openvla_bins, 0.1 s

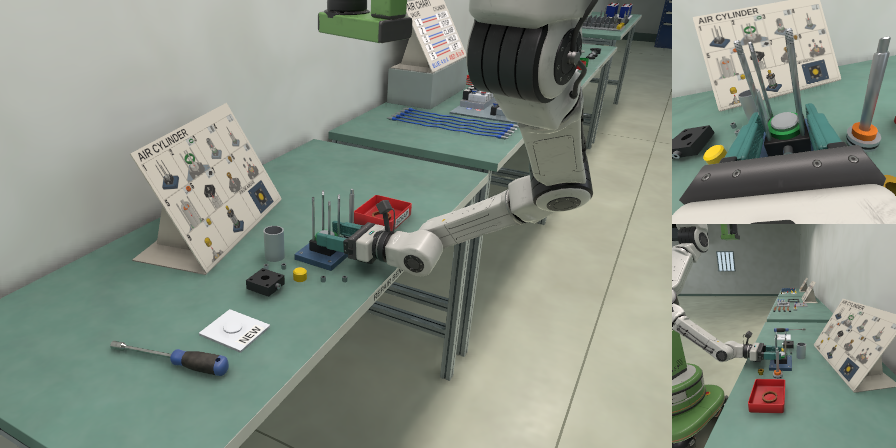R -14 22 1346, -86 -19 47, 51 -39 77, 59. Base. Camera 684, 1 -89 -45

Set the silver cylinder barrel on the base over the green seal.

128 121 124 128 128 128 161 128 128 128
